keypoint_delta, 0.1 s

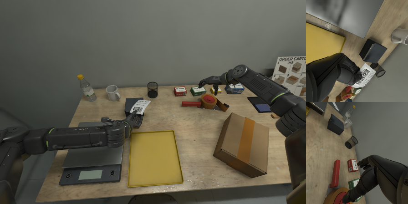R 327 496 529, 4 99 16, -81 -6 58, 81, tips 13 -11 103, 17 88 105, 3 90 105, -10 90 102, -24 88 86. L -86 494 363, 33 0 94, 0 -100 0, 0, tips 13 -35 103, 18 -47 107, 5 -44 107, -10 -54 102, -23 -54 93. Base. Head 0 49. Camera 1558, 0 75 66, 100 0 0

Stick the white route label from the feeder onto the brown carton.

R501500500t500501500i500502500m500500500r500500500l501501499 L500500500501500500501500500t500498500i500499500m500501499r500500500l500500500 B498479499 E500500
